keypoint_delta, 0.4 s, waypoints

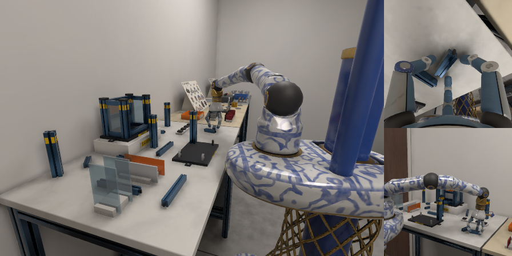R 154 331 1205, -2 99 -13, 98 -1 -19, 54, tips 0 -35 147, 30 18 147, -30 18 147. Base. Camera 355, 0 28 96, 100 -1 0

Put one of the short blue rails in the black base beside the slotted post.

R500505500511500498488500502t500511500i491495500m509495500 B500500500
